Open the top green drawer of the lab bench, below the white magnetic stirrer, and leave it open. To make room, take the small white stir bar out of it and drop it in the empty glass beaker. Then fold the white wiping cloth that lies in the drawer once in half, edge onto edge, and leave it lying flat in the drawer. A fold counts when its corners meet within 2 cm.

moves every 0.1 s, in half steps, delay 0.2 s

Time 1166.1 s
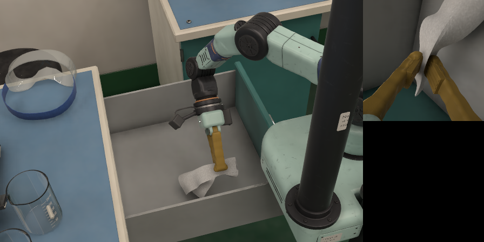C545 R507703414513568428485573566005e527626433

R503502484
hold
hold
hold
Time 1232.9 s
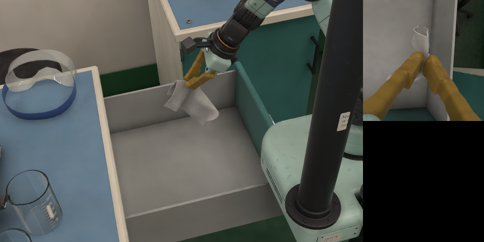C545 R492674458444582510491482598002e548591423

R503504504504506486500
R504504502507506486500
R504504502507506486500
R504504502506506487500
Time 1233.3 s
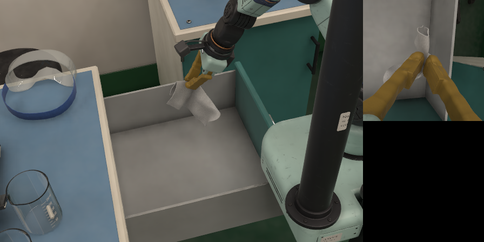C545 R493675459453587516493479597002e547591421

R505506503506506487500
R505504504506506487500
R505504504507506486500
R505504503505506485500
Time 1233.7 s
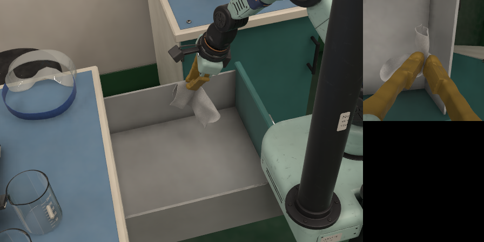C545 R493676459463590522495474597002e545591420

R504504502506506487500
R504506502506506487500
R504506502506506487500
R503506504509506486500
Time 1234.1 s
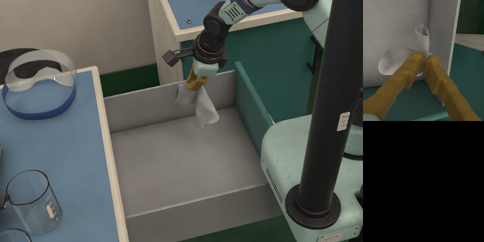C545 R494677460473592527496471596002e542592419

R503506504509506486500
R502504501508508488500
R502504501508508488500
R502506501508506488500
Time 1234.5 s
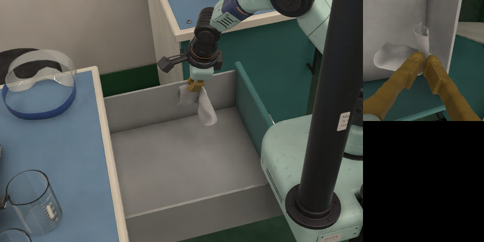C545 R495678460483593533497466594002e539594418

R504508502508506488500
R504508502508506488500
R501506503508506488500
hold
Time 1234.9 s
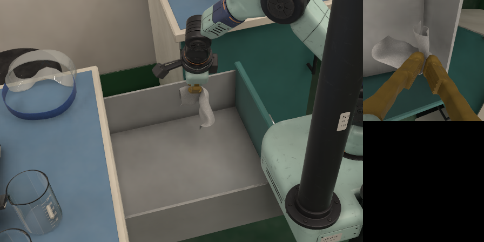C545 R495679461493592539499461592002e535597417

R502500501502502496500
hold
hold
hold
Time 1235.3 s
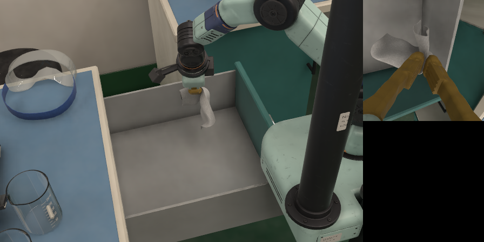C545 R495680461499590543499457590002e533599416

hold
hold
hold
hold
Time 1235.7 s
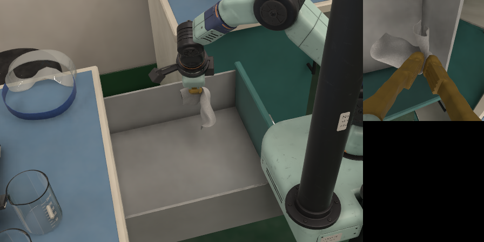C545 R495680461500590543499457590002e533599416

hold
hold
hold
hold
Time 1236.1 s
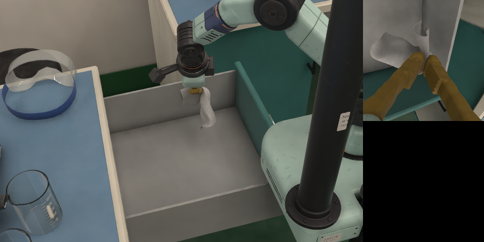C545 R495680461500590543499457590002e533599416

hold
hold
R504506502
R507510503
R511512505
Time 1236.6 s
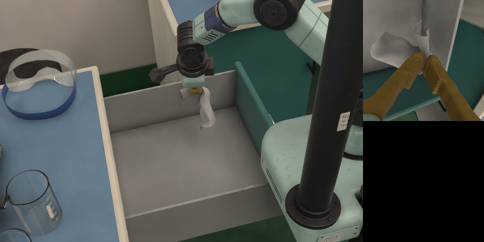C545 R495680461500590543499457590002e533599416

R511512505
R511512505
R509512504
R507512503502500501500
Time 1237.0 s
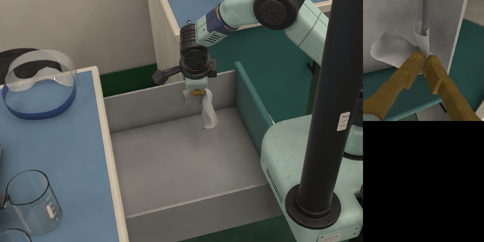C545 R497682462499590543499457590002e533599417

R505512503
R500510500502500501500
R496510498
R494512495503500499500
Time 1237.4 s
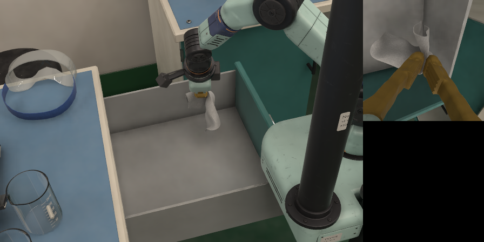C545 R499685463499590543499457590002e533600418

R492512494504500500500
R491508491
R491506491504500502500
R490508493504500500500
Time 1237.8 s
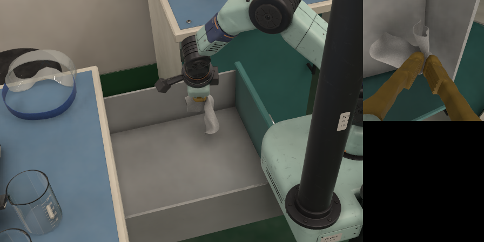C545 R497688462499589545499455589002e531601418

R490510493
R489508490503500499500
R490508489
R490506489504500502500
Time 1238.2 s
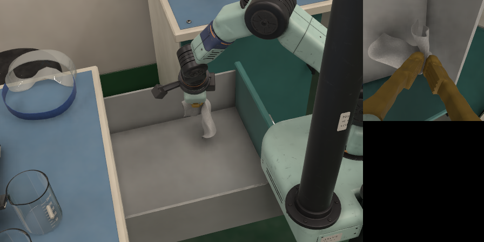C545 R495689460499588547499453588002e529603416

R491506491504500502500
R491508491
R489508490503500499500
R489506490504500500500
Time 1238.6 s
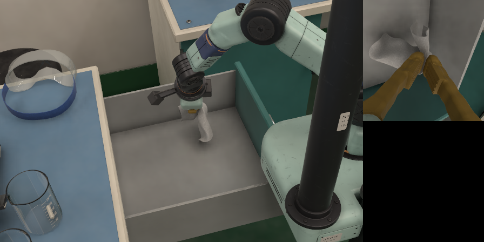C545 R493691458499587549499451587002e527605415

R488506492
R488506492502500501500
R488506492502500501500
R491506491504500500500
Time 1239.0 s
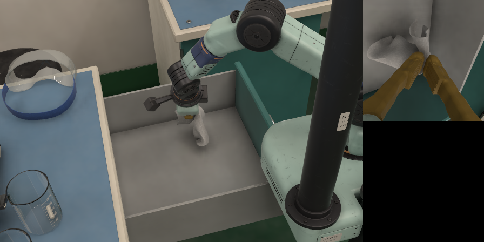C545 R491692456500586551499449586002e525607413

R493506492
R492506489
R492508489502500501500
R492508489
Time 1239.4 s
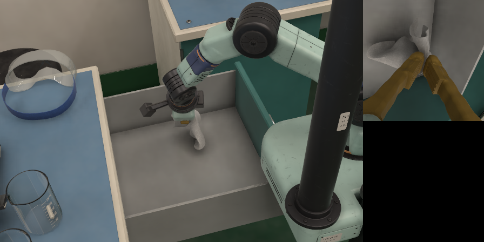C545 R489694454500585553499447585002e523609412

R494506490503498499500
R494506490503500499500
R494508490502500501500
R494506490502500501500
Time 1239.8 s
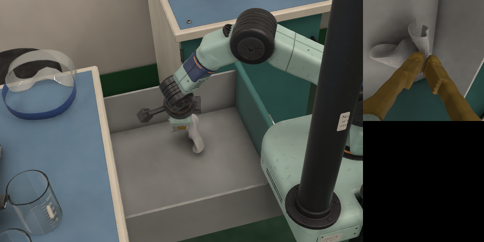C545 R487695452500584555499445584002e522611410

R495506491502500501500
R494506490503500499500
R492506489503500499500
R492506489502500501500
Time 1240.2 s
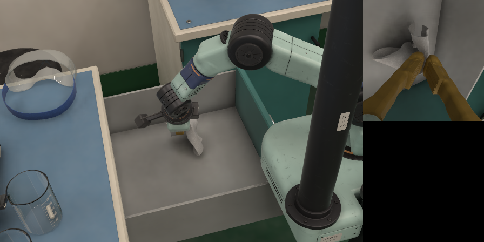C545 R486697450500583556499444583002e520612409

R494508490502500501500
hold
hold
hold
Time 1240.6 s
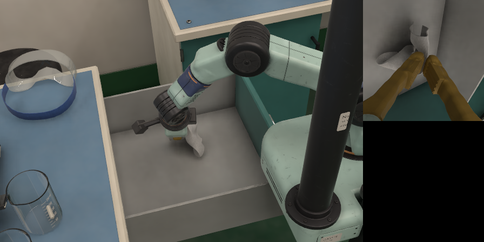C545 R484698448500582558499442582002e519615407

hold
R495502496502500501500
R493504492
R490506489503500499500
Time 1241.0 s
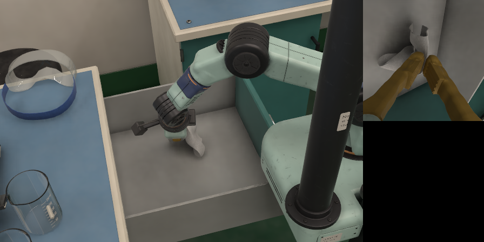C545 R484698448500582558499442582002e519615407

R490506489
R492508489
R491508491502500501500
R491506491
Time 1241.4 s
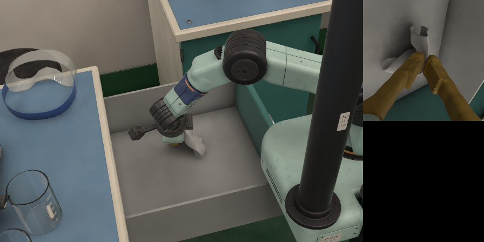C545 R482699445500581559499441581002e518617405

R494506490
R492506489502498501500
R492506489
R494506490503500499500
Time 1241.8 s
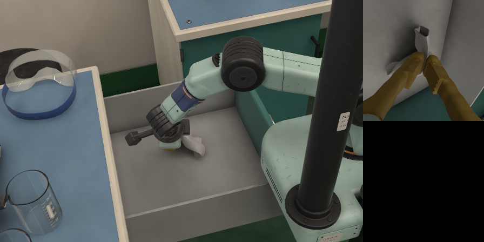C545 R480701443500580560499440580002e517620404

R494506490
R494508488
R493508488
R492506489
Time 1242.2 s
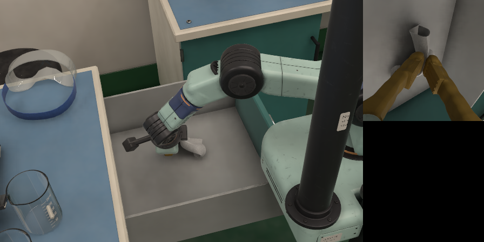C545 R479702441500579561499439579002e516622402

R494506490
R496504489
R496506489
R496506489
